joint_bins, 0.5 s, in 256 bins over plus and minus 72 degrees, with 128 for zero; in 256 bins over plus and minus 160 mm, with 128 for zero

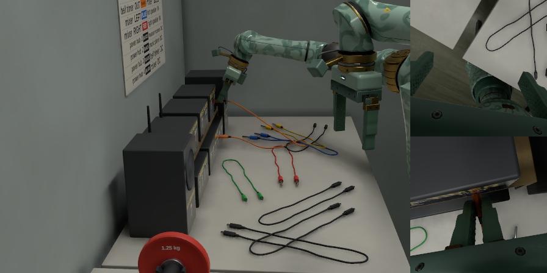R joints 89 84 -65 65 109 -86 25, 508 -704 165, 43 -15 -89, -33 -94 0, 10. L joints 147 43 -111 102 161 -115 93, 470 214 302, 0 0 -100, 0 -100 0, 110. Torso joints 231. Base. Camera 934 1148 622, -19 -94 -30, -98 21 -4

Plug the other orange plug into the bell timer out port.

128 127 128 126 128 128 127 0 128 128 128 128 128 128 128 255 128 128 128 128
